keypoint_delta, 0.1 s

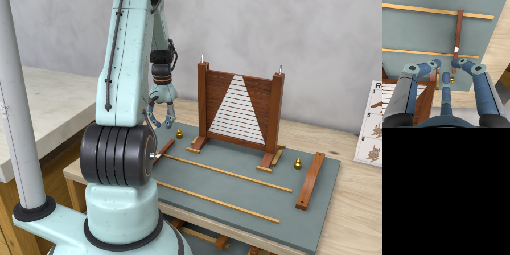R -108 599 1070, -2 100 -3, -61 1 79, 24, tips 0 -20 147, 18 10 147, -17 10 147. Base. Camera 787, -1 50 87, 100 3 0

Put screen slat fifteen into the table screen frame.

R455544493505501514497500494t500500500i500500500m500500499 B500500500
